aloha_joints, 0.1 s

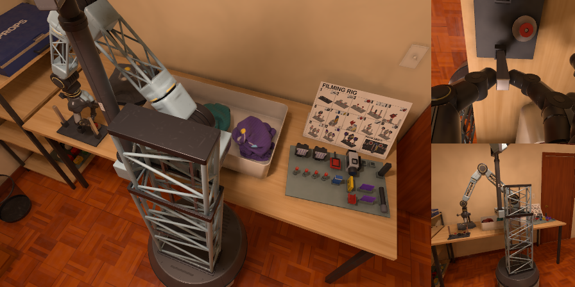R joints -82 38 1 112 -6 29 89, 148 609 150, 4 1 -100, 100 -2 4, 10, tips 0 -19 175, 30 94 176, 0 14 177, -30 105 172. Torso joints 580. Base. Camera -507 -310 1181, 57 22 -79, 36 -93 0
[-1.426, 0.670, 0.024, 1.948, -0.108, 0.515, 1.556, 0.07, 0.000, -0.019, 0.175, 0.030, 0.094, 0.176, 0.000, 0.014, 0.177, -0.030, 0.105, 0.172, 0.580, 0.000, 0.000, 0.000]

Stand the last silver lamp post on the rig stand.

[-1.425, 0.670, 0.025, 1.948, -0.108, 0.514, 1.555, 0.08, 0.000, -0.020, 0.174, 0.030, 0.094, 0.176, 0.000, 0.015, 0.178, -0.030, 0.102, 0.174, 0.580, 0.000, 0.000, 0.000]
